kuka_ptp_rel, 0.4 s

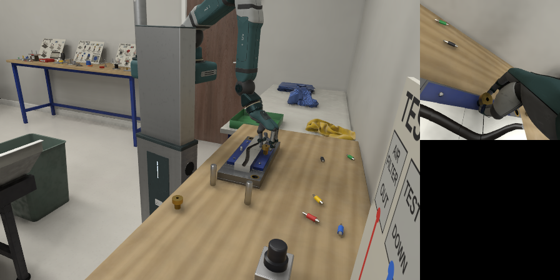R joints 101 51 129 -37 0, -11 -434 77, 0 0 -100, -20 -98 0, 15, tips 15 25 125, 15 67 125, 7 45 70. Torso joints 850. Base. Camera -973 -834 490, 77 53 -36, 58 -82 4

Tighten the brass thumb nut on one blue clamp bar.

GRIP(21.5)
SET_thumb({thumb_x -9.7, thumb_y -8.4, thumb_z 0.3})
SET_index({index_x 7.3, index_y 7.6, index_z 0.1})
